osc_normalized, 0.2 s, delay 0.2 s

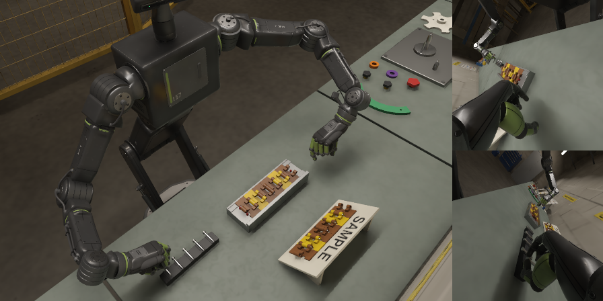R 391 -374 40, 27 24 -93, 1 97 26, 0, tips 18 37 105, 19 57 108, 6 45 63, -10 42 56, -22 42 51. L 467 269 50, 23 -11 -97, 43 90 0, 32, tips 15 -14 124, 15 -79 125, 7 -43 74, -10 -40 66, -21 -40 59. Base. Camera 872 -555 1066, -49 45 -75, 70 72 -3

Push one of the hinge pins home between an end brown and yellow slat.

[-0.004, 0.036, 0.004, -0.006, -0.002, 0.000, 0.99, 0.000, 0.000, 0.000, 0.000, 0.000, 0.000, 0.000, 0.000, 0.000, 0.000, 0.000, 0.000, 0.000, 0.000, 0.000, 0.000, 0.000, 0.000, 0.000, 0.000, 0.000, 0.32, 0.000, 0.000, 0.000, 0.000, 0.000, 0.000, 0.000, 0.000, 0.000, 0.000, 0.000, 0.000, 0.000, 0.000, 0.000, 0.000, 0.000, 0.000]
